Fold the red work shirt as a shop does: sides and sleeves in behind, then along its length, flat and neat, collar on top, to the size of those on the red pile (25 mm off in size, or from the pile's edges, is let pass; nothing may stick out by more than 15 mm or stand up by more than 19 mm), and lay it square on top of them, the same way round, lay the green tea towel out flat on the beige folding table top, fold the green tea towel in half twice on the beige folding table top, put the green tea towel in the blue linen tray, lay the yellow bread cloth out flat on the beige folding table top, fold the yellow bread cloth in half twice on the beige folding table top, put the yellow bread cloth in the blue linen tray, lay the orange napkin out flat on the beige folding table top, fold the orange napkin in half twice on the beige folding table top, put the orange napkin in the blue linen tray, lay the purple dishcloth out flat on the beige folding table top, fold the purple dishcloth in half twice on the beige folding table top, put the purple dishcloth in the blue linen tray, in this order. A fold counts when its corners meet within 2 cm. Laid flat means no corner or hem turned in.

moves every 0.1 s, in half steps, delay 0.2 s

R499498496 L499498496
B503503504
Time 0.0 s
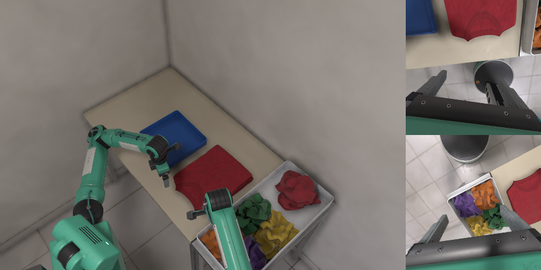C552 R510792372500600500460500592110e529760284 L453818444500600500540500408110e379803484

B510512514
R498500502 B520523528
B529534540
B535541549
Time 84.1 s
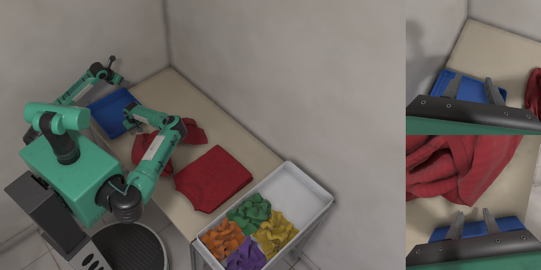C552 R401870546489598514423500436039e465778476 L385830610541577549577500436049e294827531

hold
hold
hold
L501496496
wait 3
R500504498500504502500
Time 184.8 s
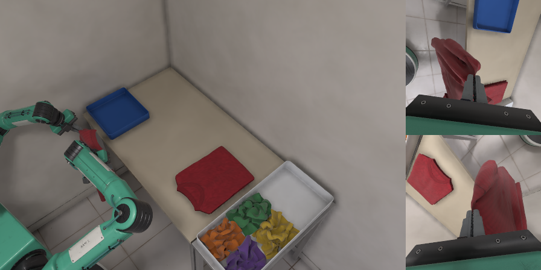C552 R398802443531591528408536483002e443739359 L355802494538588527573453550003e255798499

hold
R500500498 L500498498
hold
hold
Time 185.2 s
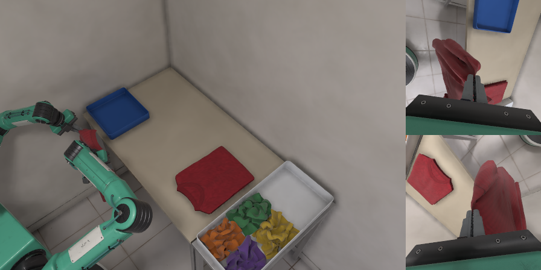C552 R398801443531591528408536483002e443739359 L355802494538588527573453550003e255798499

hold
hold
R502506498 L500506500
R504516501500502500500 L502516502
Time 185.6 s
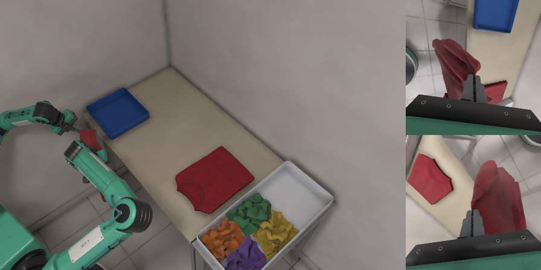C552 R398801444531591528408536483002e443739360 L355802494538588527573453550003e255798499

R505532505500504502500 L505532507
R508548511500504502500 L508546511498498502500
R512562515502506502500 L510560517
R512570516502506502500 L511570519498496502500
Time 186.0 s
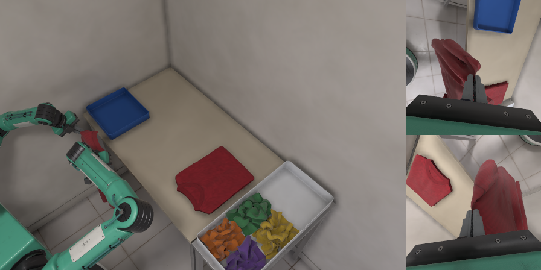C552 R399808445530591527407535485002e444742362 L356808496538589527573454551003e254801498

R514574516503508504500 L511574519
R513572518503508504500e505538525 L512572516498498500500
R514572516502506502500 L512572516498498502500
R514574516502506502500 L511574519498496502500e499528494
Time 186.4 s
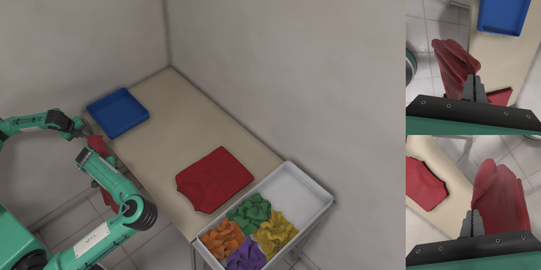C552 R402821449530592526406533490002e445748366 L358822500536589526572455553003e254807498

R517574518503508504500 L513572520
R519572520503508504500 L515572522500496500500
R521568523502506502500 L519568524498498502500
R526562527502506502500 L524562527498498502500
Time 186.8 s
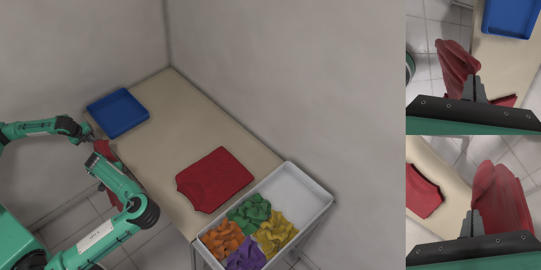C552 R405839454529592526405531496002e447759372 L362839505534590526572457555003e253815496

R530554530 L531552532
R537550535 L537548535e534518499
R544542540500500500500 L544540540
R548538542 L548536544
